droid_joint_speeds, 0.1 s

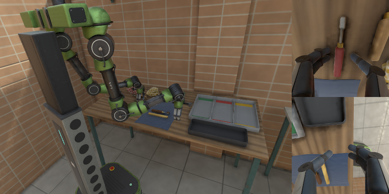R joints 41 -1 111 32 -86 128, 427 -441 113, 0 0 -100, -96 -28 0, 39, tips 0 -29 146, 12 28 146, -12 27 146. L joints -24 12 79 -28 -61 -134, 568 49 19, 0 0 -100, 97 25 0, 50, tips 0 34 146, 12 -33 147, -12 -33 147. Torso joints 730. Base. Camera -375 -928 771, 63 62 -47, 66 -74 -8

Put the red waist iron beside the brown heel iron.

[0.00, 0.00, 0.00, 0.00, 0.00, 0.00, 0.69, 0.000, 0.000, 0.000, 0.000, 0.000, 0.000, 0.000, 0.000, 0.000, 0.00, 0.00, 0.00, 0.00, 0.00, 0.00, 0.65, 0.000, -0.054, 0.000, 0.000, 0.044, 0.000, 0.000, 0.053, 0.000, 0.000, 0.000, 0.000, 0.00]
